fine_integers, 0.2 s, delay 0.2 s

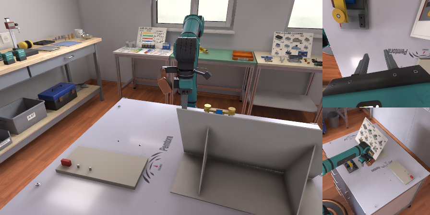R 602 78 125, 0 1 -100, 96 28 0, 44. Base. Camera 1367 232 520, -84 -28 -47, -31 95 0
60246,7828,12505,-18786,-25077,-72,4351,0,0,0

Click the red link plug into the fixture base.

71730,-2643,12451,-12847,-28645,23,4351,-4,-6,-3
